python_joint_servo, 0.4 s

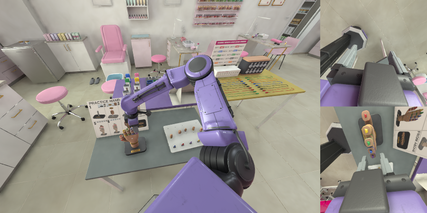R joints 124 37 40 105 -50 -68 9, 492 -197 237, 0 0 -100, 87 -49 0, 38. L joints 123 113 79 132 34 148 -122, 299 439 370, 0 0 -100, 99 12 0, 94. Torso joints 842. Head -42 45. Camera 111 -54 801, 53 -47 -71, -67 -74 0
right.servo_j([2.157, 0.638, 0.697, 1.838, -0.866, -1.187, 0.150])
right.gripper.move(0.038)
left.servo_j([2.143, 1.966, 1.381, 2.305, 0.592, 2.589, -2.131])
left.gripper.move(0.094)
torso.move(0.842)
head.move(-0.733, 0.785)

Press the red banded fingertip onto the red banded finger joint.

right.servo_j([2.247, 0.836, 0.691, 1.944, -0.887, -1.324, -0.072])
left.servo_j([2.144, 1.964, 1.380, 2.306, 0.593, 2.589, -2.128])
